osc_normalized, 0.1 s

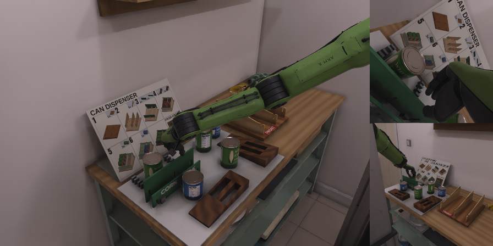R 347 -660 935, -41 0 -91, -1 -100 0, 20, tips 15 30 124, 24 64 125, 7 64 125, -10 40 66. Base. Camera 915 -91 1541, -63 -58 -52, -67 74 -2

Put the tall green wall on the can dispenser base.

[0.001, 0.000, -0.031, 0.000, 0.000, 0.000, 0.59, 0.000, 0.000, 0.000, 0.000, 0.000, 0.000, 0.000, 0.000, 0.000, 0.000, 0.000, 0.000, 0.000, 0.000, 0.000]
